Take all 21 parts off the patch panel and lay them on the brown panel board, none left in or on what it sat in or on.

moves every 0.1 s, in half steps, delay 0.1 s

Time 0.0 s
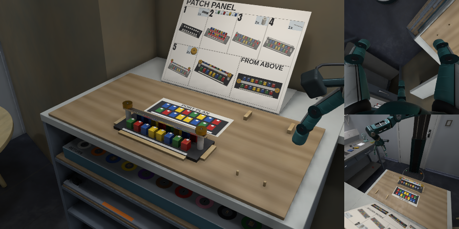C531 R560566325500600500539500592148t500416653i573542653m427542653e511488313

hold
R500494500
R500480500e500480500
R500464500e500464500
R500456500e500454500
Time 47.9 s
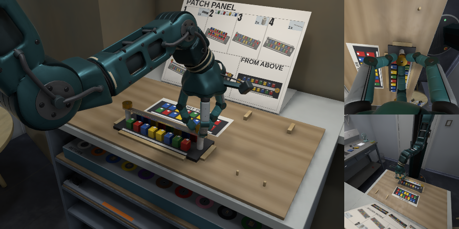C531 R517598399500600500411500454024t500479652i517510651m483510651e457547343

R498498500498608500500t500496500i503502500m496502500
R500500500498608500500t500495500i504503501m495503501
R502500500498606500500t500496500
R502500500498606500500i503502501
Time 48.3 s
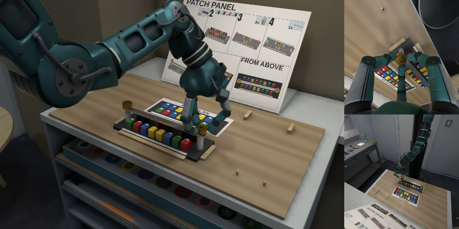C531 R517598399500600500405500530031t500476652i520512651m479512652e460543352

R500500500498606500500t500499500
R500500500498606500500t500499500
R500498500500598500500
R502498500500562500500
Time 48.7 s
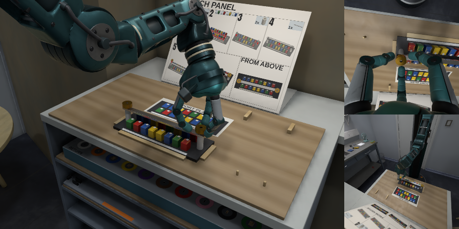C531 R517598399500600500454500589036t500473652i523513652m477513652e469534363

R500498498498524500500
R500500498
hold
Rm499501500
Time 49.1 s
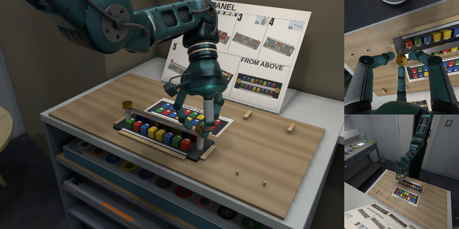C531 R517597399500600499481501598037t500473652i523513652m477513652e473529366

Rt500502500i498499500m502499500
R500504500t500504500i496498500m504497500
R500506500
R500506500t500504500i496498500m504497500
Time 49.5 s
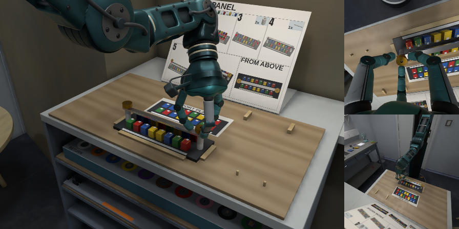C531 R517598399500600499481501598032t500476652i521512652m479512653e473529366

Rt500504500i496498500m504498500
Rt500504500
R500498500500492500500t500506498i491495496m510494496
R500500500500454500500t500513494i482490490m519489489
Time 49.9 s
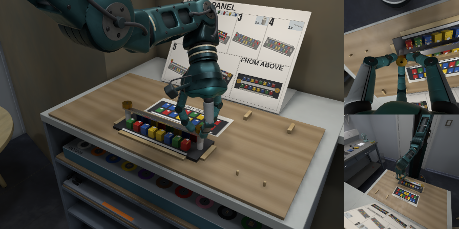C531 R517599399500600499480501598024t500480652i518510653m483510653e473529366

R498500500502416500500t500513493i481489489m519489488
R498498498502396500500t500512494i483490490m516491490
R498498498500392500500t500511494i485491491
R500498498500392498500t500512494i484490490m517490490
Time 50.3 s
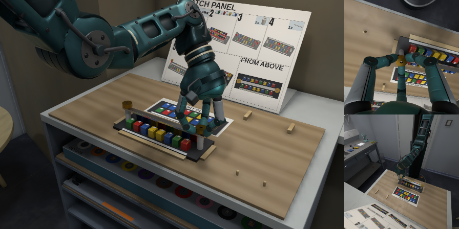C531 R517599399499600500427499568020t500481651i516509652m485509652e466537359

R500498500500392500500t500513493i483490489m518490489
R500498500500392500500t500515493i481489488m520488488
R500498500502392500500t500516492i480488487m520488487
R500498500502394500500i479487487m521487486
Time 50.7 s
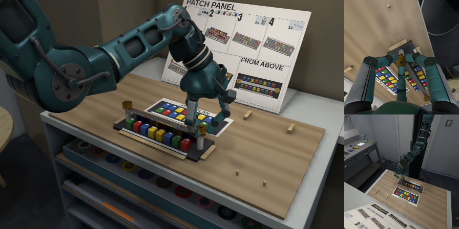C531 R517599399499600499400499495020t500481651i516509651m485509652e459544349

R500498500502400500500
R500498500502436500500
hold
R500498500
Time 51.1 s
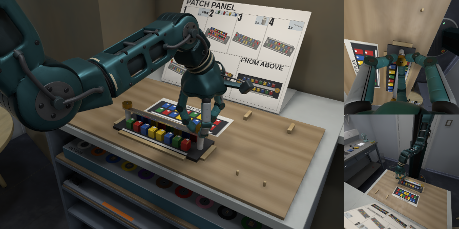C531 R517599399500600499419499441020t500481651i516509651m485509651e457547342

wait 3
R500496498
Ri480487487m520487487
hold
Ri480487487m520487487
Ri480487487m520487487
Ri480487487m520487487
Rt500508496i490493494m511493494
R500494500500504500500t500499500i499500500m501500500
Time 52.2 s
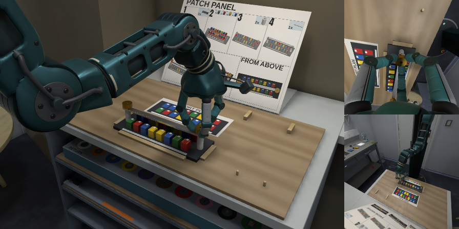C531 R517599399500600500419499441020t500481651i516509651m485509652e457547341

R500492498500528500500i501500500m499500500
R498492498500570500500t500499500i501501500m499501500
R498494500500600500500t500499500i502501500m499501499
R500498500498610498500t500498499i503502500m499501499
